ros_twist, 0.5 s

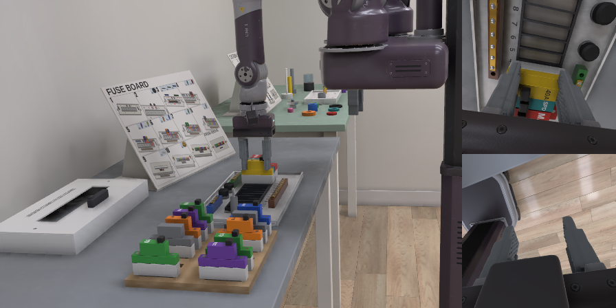R 186 -425 132, 0 0 -100, 0 -100 0, 58. L 338 20 68, 0 0 -100, 99 15 0, 44. Base. Camera -186 1347 427, 40 -89 -22, -92 -39 -6

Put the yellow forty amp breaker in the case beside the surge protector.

right_twist: {linear: {x: 0.000, y: 0.000, z: 0.000}, angular: {x: 0.00, y: 0.00, z: 0.00}}
right_gripper: {position: 0.058}
left_twist: {linear: {x: -0.001, y: -0.001, z: 0.000}, angular: {x: 0.00, y: 0.00, z: 0.00}}
left_gripper: {position: 0.034}
cmd_vel: {linear: {x: 0.000, y: 0.000}, angular: {z: 0.000}}
